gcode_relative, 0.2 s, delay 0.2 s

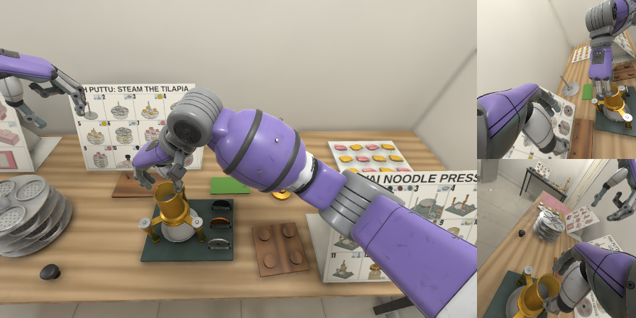R 374 167 228, 0 0 -100, 26 96 0, 52, tips 15 13 124, 24 80 126, 7 80 126, -10 40 66. L 449 355 364, 0 0 -100, -64 77 0, 52, tips 15 -13 125, 24 -80 125, 6 -80 125, -10 -40 66. Base. Head 0 48. Camera 99 0 620, 67 0 -74, 0 -100 0

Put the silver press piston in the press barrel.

T1 G91 G1 X9.0 Y-33.5 Z9.5 A3.6 B-1.5 C-3.2 S45.2
T1 M100 (thumb) 0.0 1.7 0.0
T1 M100 (index) -0.5 -1.6 0.0
T1 M100 (middle) 0.0 -1.9 -0.5
T2 G91 G1 X0.0 Y0.0 Z0.0 A0.0 B0.0 C0.0 S51.8
